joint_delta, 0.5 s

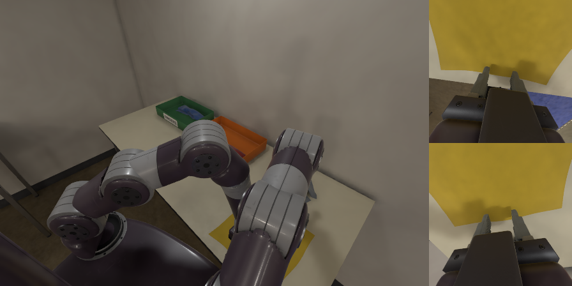R joints 1 51 23 75 0 31 -164, 516 -195 36, 0 0 -100, 30 96 0, 48. L joints -54 56 1 109 0 15 37, 290 -123 35, 0 0 -100, -29 -96 0, 48. Torso joints 801. Base. Camera -14 -210 760, 67 41 -62, 50 -87 -3

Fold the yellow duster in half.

R500499501501501499498500 L499499500501498500503500 B500500506
